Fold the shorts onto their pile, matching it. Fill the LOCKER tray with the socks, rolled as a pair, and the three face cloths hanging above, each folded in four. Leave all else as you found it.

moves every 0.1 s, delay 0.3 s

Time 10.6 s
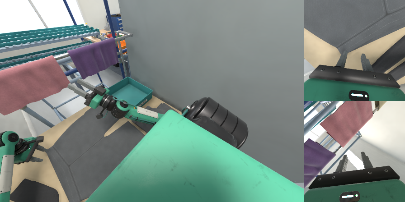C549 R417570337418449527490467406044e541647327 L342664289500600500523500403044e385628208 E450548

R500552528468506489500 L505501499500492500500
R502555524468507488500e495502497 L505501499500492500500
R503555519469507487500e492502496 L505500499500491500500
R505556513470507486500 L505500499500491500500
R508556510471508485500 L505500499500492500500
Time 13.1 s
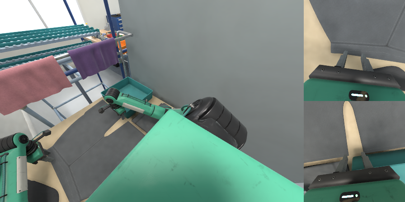C549 R443660351500600500424500565044e528640338 L351667288500600500576500435044e394636209 E450548

hold
L501499499
hold
B501500500
B508500500
B520500500
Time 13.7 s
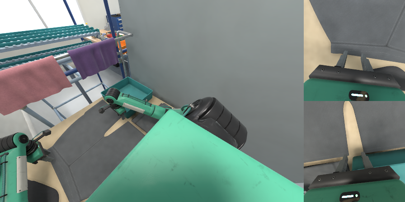C549 R443660351500600500424500565044e528640338 L351667288500600500576500435044e394636209 E450548

B530500500
B532500500
B524500500
B511500500
hold
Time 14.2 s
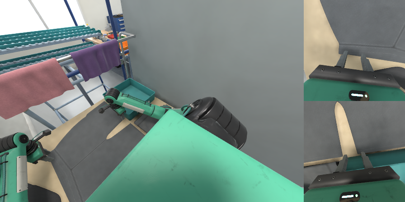C549 R442660352500600500424500565044e527640339 L350666289500600500576500435044e393636210 E450548

hold
hold
hold
hold
hold
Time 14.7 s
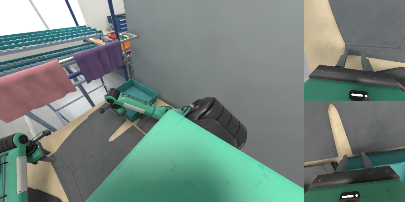C549 R443660351500600500424500565044e528641338 L351666288500600500576500435044e393636209 E450548

hold
hold
hold
R484502513e489486517
R469504526e480471533 L501500499
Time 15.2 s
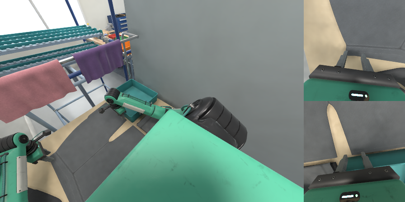C549 R443660351500600500424500565044e528640338 L351667288500600500576500435044e394636209 E450548

R463505534e474465535 L500501500
R464505534e470472522 L500501500
R465504533 L501500499
R465505531
R467506528 L501500498
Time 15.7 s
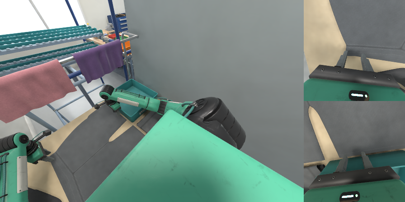C549 R431663362501600500424501565044e522631348 L351667288500600500576500435044e394636209 E450548

R470505526 L500501499
R471505526 L500501500
R471505526 L501500500
R470505525 L501500499
R472504523 L500501499
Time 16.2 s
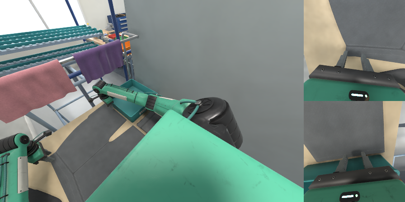C549 R413666379500600499424501565044e504622351 L351668288500600500576500435044e395636208 E450548

R483501514 L500500499
R494499505
hold
R501498500501501500500
hold
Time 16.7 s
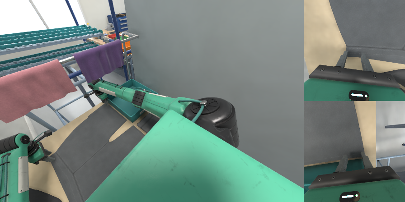C549 R401669390500600499424501565044e486610349 L351669288500600500576500435044e395636209 E450548

hold
hold
hold
R502498498
hold
hold
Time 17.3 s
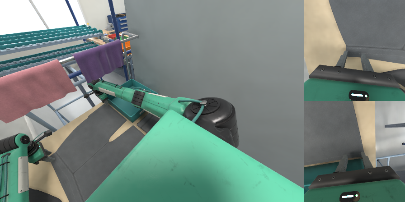C549 R401669390500600500424500566044e485610349 L351669288500600500576500435044e395636209 E450548

hold
R499502496 L501503499
R498506494 L501507499
R499508495 L500509499
R501508497 L500508499
R502508498 L500508499
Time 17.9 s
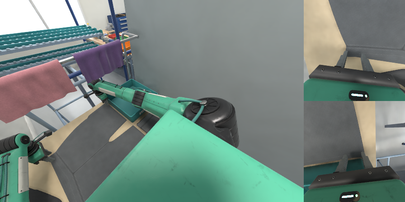C549 R401669389500600500424500566044e485610348 L351669288500600500576500435044e395637208 E450548

R502507498 L501507499
R501504499 L501504499
hold
hold
L501500499
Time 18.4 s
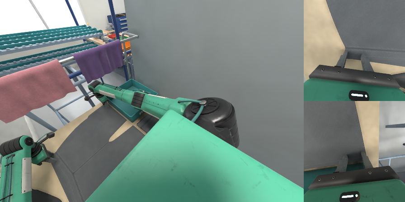C549 R400674388500600500425500566044e484612347 L351674288500600500576500435044e396638208 E450548

R501499499
hold
L500500499
hold
hold
R501500499 L500501498
R501501499 L500503499
R501501499
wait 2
